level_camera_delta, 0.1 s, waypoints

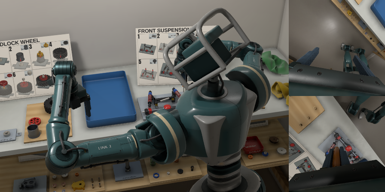R 149 1051 1587, 0 100 0, -33 1 -94, 20. L -283 905 1139, 0 100 0, 79 0 62, 110. Base. Camera 1213, -2 58 81, 100 3 0

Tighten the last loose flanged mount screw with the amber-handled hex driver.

R502505500500500500495 L501500500 B500500500
